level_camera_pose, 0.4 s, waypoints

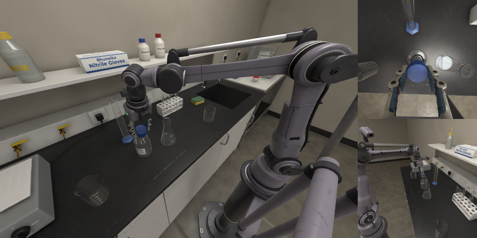R -154 334 354, -16 97 17, 72 0 70, 45. Camera 499, 0 62 79, 100 0 0
R462583338484597517572500570045

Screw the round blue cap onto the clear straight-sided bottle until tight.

R459585341481596520572500570035
